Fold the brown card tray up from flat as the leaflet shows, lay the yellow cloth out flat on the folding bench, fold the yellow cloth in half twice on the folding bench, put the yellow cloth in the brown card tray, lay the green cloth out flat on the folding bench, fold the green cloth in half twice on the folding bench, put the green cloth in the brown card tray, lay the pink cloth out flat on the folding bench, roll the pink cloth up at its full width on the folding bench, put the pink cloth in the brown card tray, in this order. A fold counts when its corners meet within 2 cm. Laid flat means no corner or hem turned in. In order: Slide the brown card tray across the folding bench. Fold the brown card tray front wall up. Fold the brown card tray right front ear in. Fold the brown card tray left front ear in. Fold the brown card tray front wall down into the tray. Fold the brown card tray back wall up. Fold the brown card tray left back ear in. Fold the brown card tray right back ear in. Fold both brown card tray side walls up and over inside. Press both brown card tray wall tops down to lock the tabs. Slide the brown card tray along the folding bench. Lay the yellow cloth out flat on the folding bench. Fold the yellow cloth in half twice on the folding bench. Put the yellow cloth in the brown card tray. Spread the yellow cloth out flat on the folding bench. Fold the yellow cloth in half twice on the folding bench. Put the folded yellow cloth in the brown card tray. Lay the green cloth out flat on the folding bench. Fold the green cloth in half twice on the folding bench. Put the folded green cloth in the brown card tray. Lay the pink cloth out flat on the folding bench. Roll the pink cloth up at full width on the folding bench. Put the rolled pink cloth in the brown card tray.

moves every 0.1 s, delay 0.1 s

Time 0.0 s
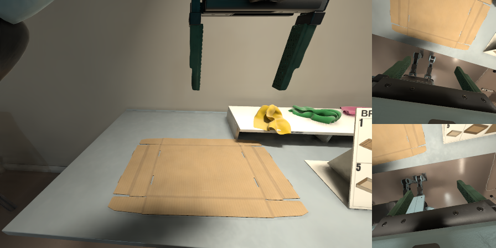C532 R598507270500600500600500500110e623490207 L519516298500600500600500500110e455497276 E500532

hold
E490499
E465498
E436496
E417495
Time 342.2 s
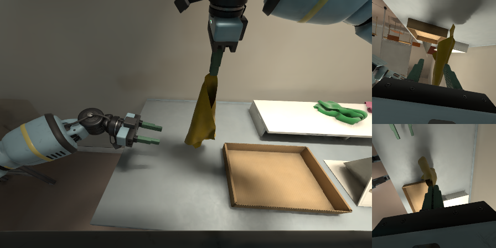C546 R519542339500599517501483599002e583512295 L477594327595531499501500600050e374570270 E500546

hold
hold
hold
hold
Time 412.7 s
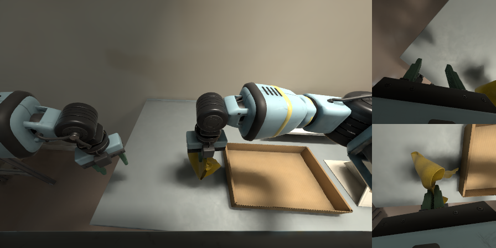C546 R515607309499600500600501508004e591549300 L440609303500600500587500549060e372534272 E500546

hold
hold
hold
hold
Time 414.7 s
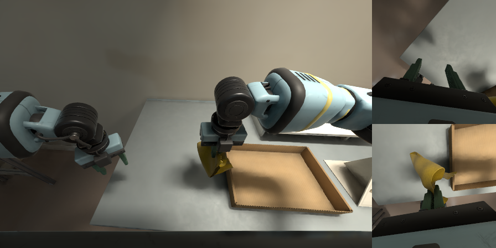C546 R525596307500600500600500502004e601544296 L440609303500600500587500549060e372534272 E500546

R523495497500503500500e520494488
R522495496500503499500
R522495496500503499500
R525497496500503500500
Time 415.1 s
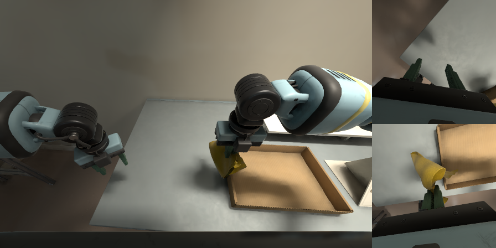C546 R535593305500600501600500497004e610542290 L440609303500600500587500549060e372534272 E500546

R528500495499504500500
R530500494499504500500
R529500494500503500500
R528500495500504500500
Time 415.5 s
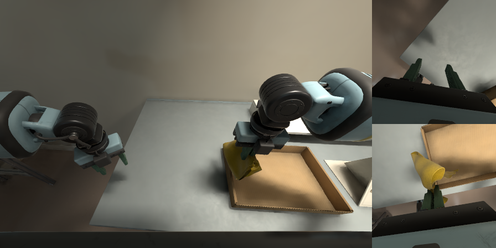C546 R548593303499600500600501492004e620542282 L440609303500600500587500549060e372534272 E500546

R527501495500504499500
R528501495500504499500
R527501495500504500500
R527501495500504500500
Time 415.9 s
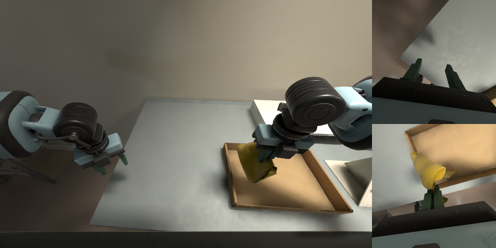C546 R560593301500600500599500486004e630544272 L440609303500600500587500549060e372534272 E500546

R528501495500504500500e517498473
R529500495500504500500
R528500495500504500500
R528500495500504499500
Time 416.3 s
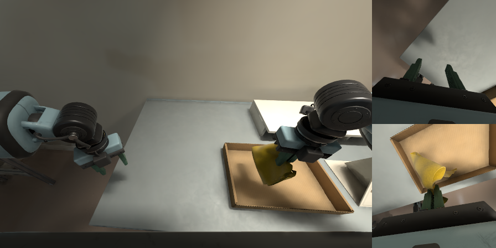C546 R573593298499600500598501480003e637543259 L440609303500600500587500549060e372534271 E500546

R528500495500504499500
R528501495500503500500
R528502495500503500500
R528502495500504500500
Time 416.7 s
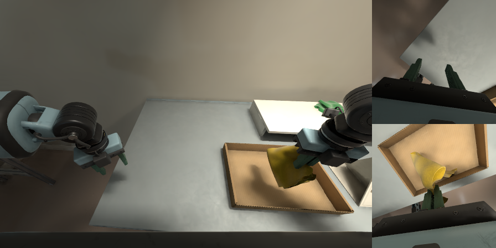C546 R585593296500600500597500475003e643544247 L440609303500600500587500549060e372534271 E500546

R527502495500504500500
R522507496500503500500
R517513498500503499500
R514515499
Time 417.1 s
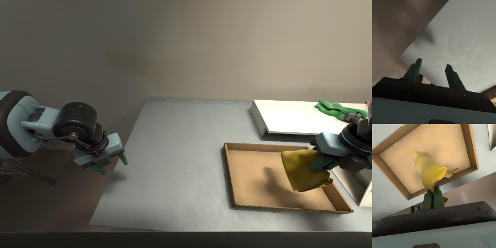C546 R596596294500600501595501469003e645545236 L440609303500600500587500549060e372534272 E500546

R513514499500502500500
R513514498500503500500
R513514498500503500500
R508515499
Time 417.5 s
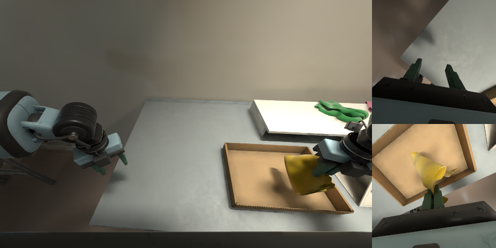C546 R602602293500600500594500466003e646546231 L440609303500600500587500550060e372534271 E500546

R502516499
R499516499
R498517500
R498517500
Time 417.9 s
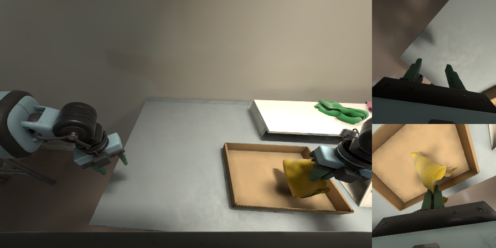C546 R603610293500600500594500465003e646547230 L440609303500600500587500549060e372534271 E500546

R499516500
R499513500
R498510500
R498509501
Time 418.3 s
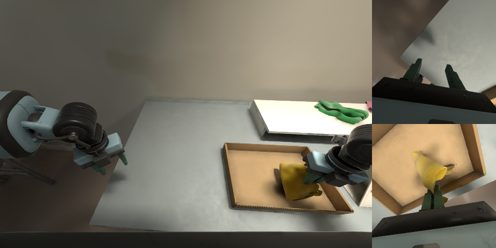C546 R602617293500600500594500465003e646548231 L440609303500600500587500549060e372534271 E500546

R498509501
R498509500
R498509500
R498509500
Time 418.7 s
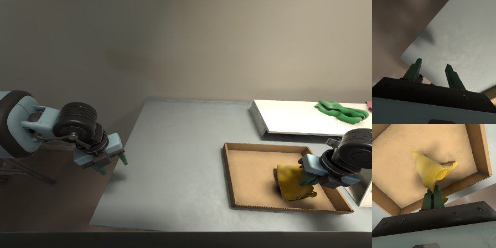C546 R601620293500600500594500465003e646549232 L440609303500600500587500549060e372534271 E500546

R498508499
R499505499
hold
hold
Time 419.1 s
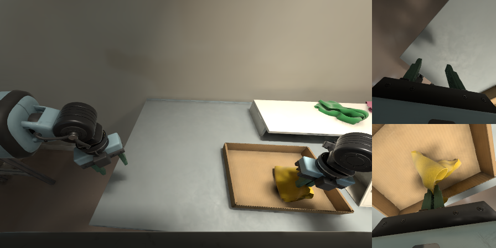C546 R601623293500600500594500465003e646550233 L440609303500600500587500549060e372534271 E500546

hold
hold
R499498504
R498496507
R498495508
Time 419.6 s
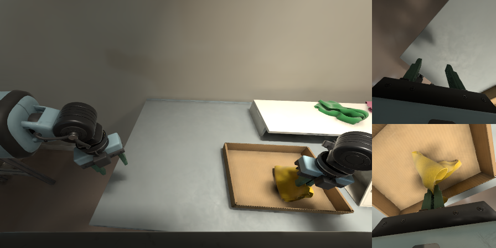C546 R600622294500600500594500465003e646550234 L440609303500600500587500549060e372534272 E500546

R499495507
R499495507
R498495507e499497507
R497497508
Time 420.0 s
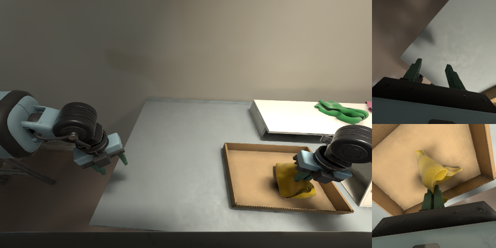C546 R600620297500600500594500465003e645550236 L440609303500600500587500549060e372534272 E500546

R497499509500499500500
R498501509
R498501509500499500500
R498501509
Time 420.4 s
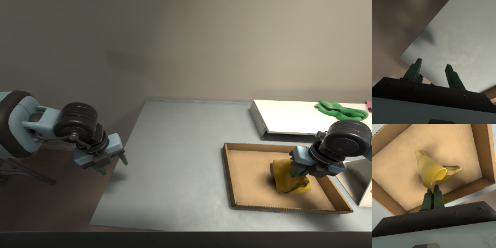C546 R599620301500600500594500466003e644550241 L440609303500600500587500549060e372534272 E500546

R498500509500499500500
R498500509
R498501509501499500500
R498501509
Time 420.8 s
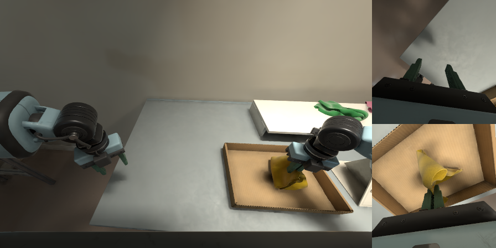C546 R598620305500600500595500468003e643550245 L440609303500600500587500549060e372534272 E500546

R499501508500499500500
R499501505
hold
hold
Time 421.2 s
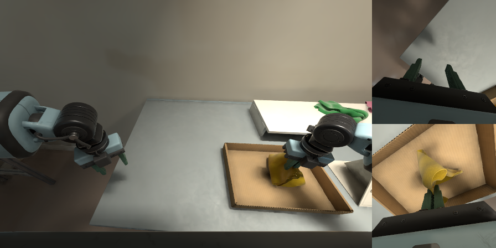C546 R597621308500600500595500469003e642551247 L440609303500600500587500549060e372534272 E500546

hold
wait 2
R500493501
R499486502
R498483502
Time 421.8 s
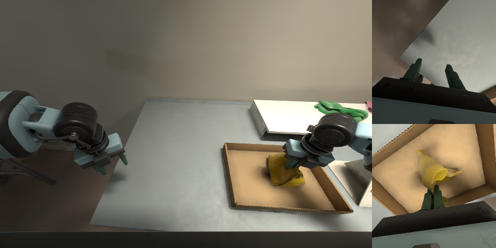C546 R597620308500600500595500469003e642550247 L440609303500600500587500549060e372534272 E500546

R498483502
R499484502
R500485501
R503487497
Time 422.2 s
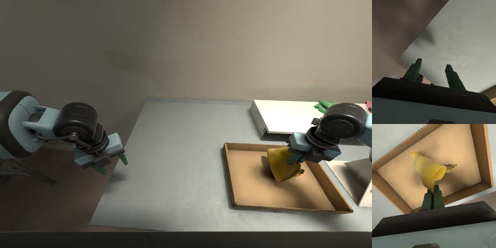C546 R597612309500600500595500469003e642549248 L440609303500600500587500549060e372534272 E500546

R506490491
R507492488
R507493488
R507496489
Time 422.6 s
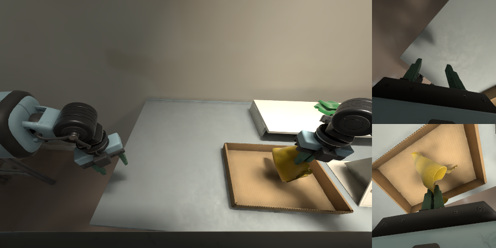C546 R599607306500600500595500469003e644548243 L440609303500600500587500549060e372534272 E500546

R507500489
R507502489
R507502489
R507501489
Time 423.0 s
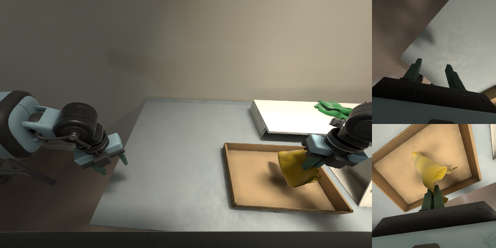C546 R602607301500600500595500469003e645547237 L440609303500600500587500549060e372534272 E500546

R506501488
R505501489
R505501490
R503501494
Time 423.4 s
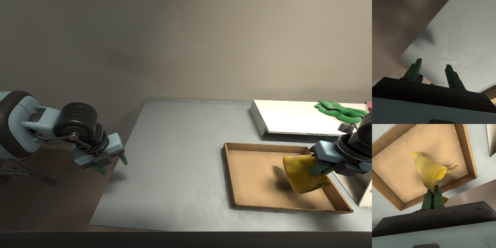C546 R605607296500600500595500469003e646547231 L440609303500600500587500549060e372534272 E500546

hold
hold
hold
hold
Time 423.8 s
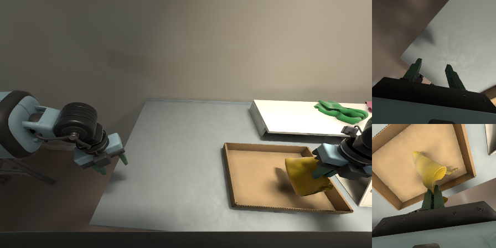C546 R605608294500600500595500469003e646547229 L440609303500600500587500550060e372534272 E500546

hold
hold
hold
hold
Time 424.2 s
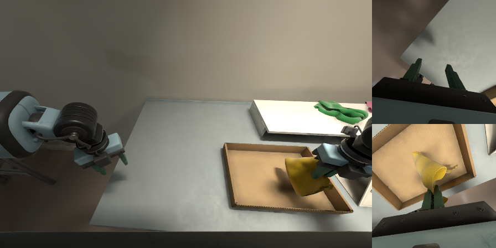C546 R605608294500600500595500469003e646547229 L440609303500600500587500550060e372534272 E500546

hold
hold
hold
hold
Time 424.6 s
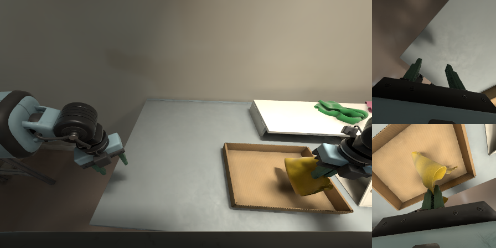C546 R605608295500600500595500469003e646547229 L440609303500600500587500549060e372534272 E500546

hold
hold
hold
hold
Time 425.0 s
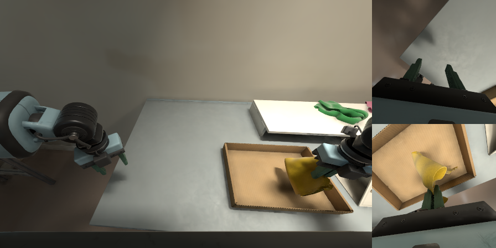C546 R605608295500600500595500469003e646547229 L440609303500600500587500549060e372534272 E500546

hold
R502504498500501500500
R503508497500502500500
R503510497500503500500
R502509498
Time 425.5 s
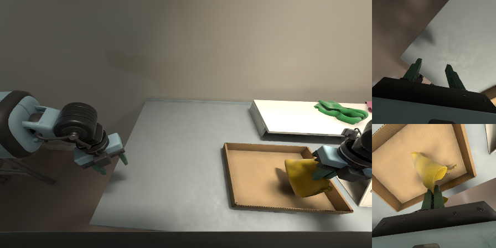C546 R606610294500600500594500467003e646547229 L440609303500600500587500549060e372534272 E500546

R500507503
R498505508
R497504510500499500500
R497504510
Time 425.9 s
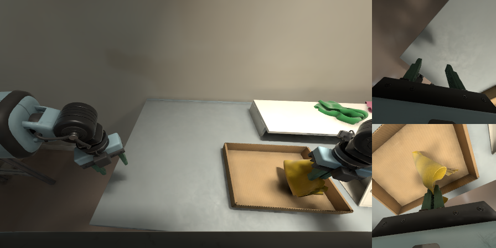C546 R606613296500600500594500466003e646548230 L440609303500600500587500549060e372534272 E500546

R497504511500499500500
R497505510500498500500
R497505510
R497505510500499500500
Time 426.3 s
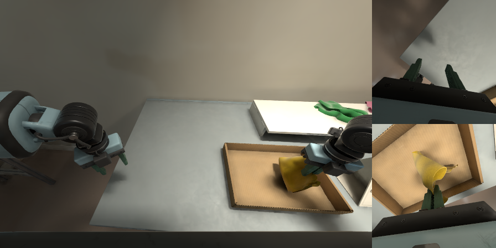C546 R605615300500600500595500469003e645548235 L440609303500600500587500550060e372534272 E500546

R496504510500499500500
R497504509501498500500
R497504509501498500500e498498510
R496505508500498500500 Le502497501
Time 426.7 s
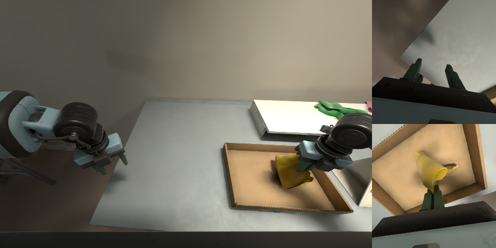C546 R603617304500600500596500471003e645549240 L440609303500600500587500549060e372534272 E500546

R496504508500497500500
R497505507500497500500
R497507506500497500500
R496506507500497500500
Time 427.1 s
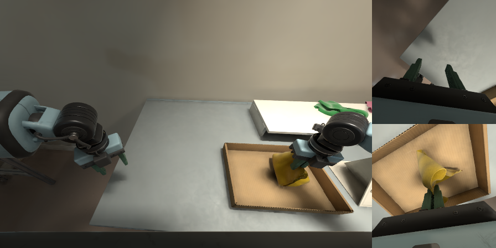C546 R602619308500600500597500475003e643549244 L440609303500600500587500549060e372533272 E500546

R496506507500498500500
R496505507500498500500
R497503504
hold
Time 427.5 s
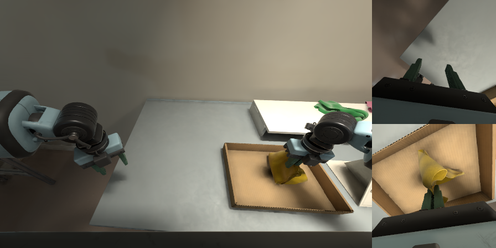C546 R600622311500600500598500478003e642549248 L440609303500600500587500549060e372533272 E500546

hold
hold
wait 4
R504503502500498500500
R507505503500497500500
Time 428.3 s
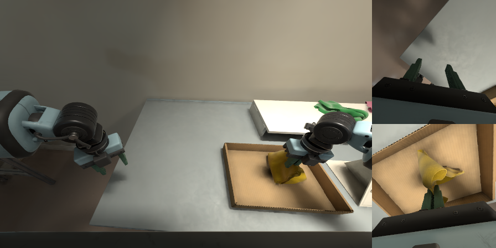C546 R600622311500600500598500478003e642550249 L440609303500600500587500549060e372533272 E500546

R508506503500497500500
R509505503500497500500
R509506502500497500500
R508506502500497500500
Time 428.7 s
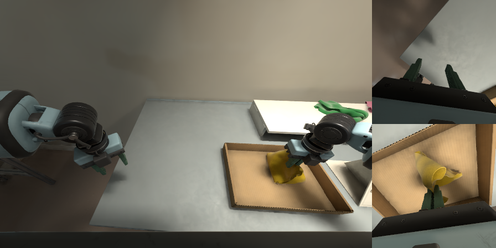C546 R603624312500600500599500483003e642550248 L440609303500600500587500549060e372533272 E500546

R508507502
R507509502500498500500
R506509502500497500500
R506509502501498500500
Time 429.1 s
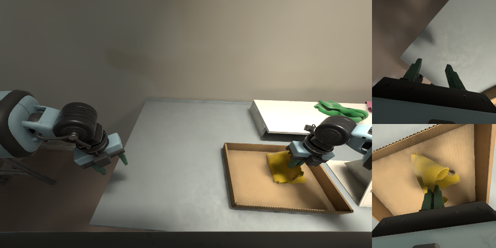C546 R607627313500600500599500487003e642551248 L440609303500600500587500549060e372533272 E500546

R507509502501498500500
R507509501500498500500
R505508501500498500500
R502508500
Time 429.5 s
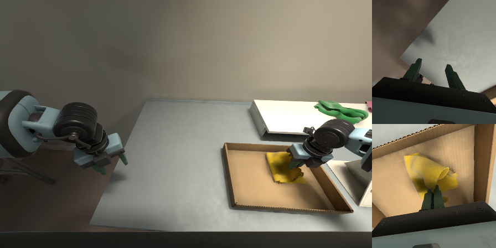C546 R610631314500600500600501490003e642552248 L440609303500600500587500549060e372533272 E500546

R502507499
R503507500
R503507500500499500500
R502507500
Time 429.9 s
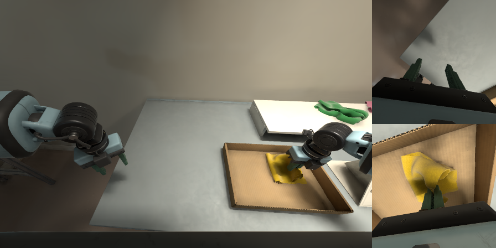C546 R611635314500600500600500491003e642553248 L440609303500600500587500549060e372533272 E500546

hold
R500501500
hold
hold
R501503498
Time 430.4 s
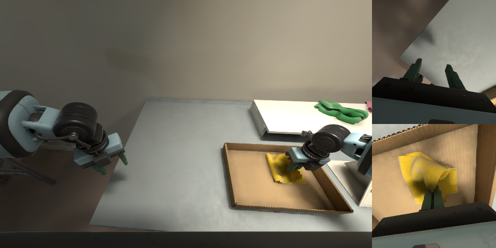C546 R611637314500600500600500492003e642553249 L440609303500600500587500549060e372533272 E500546

R503505497500500500514
R505504498500500500510
R507502499500500500514
R507500499
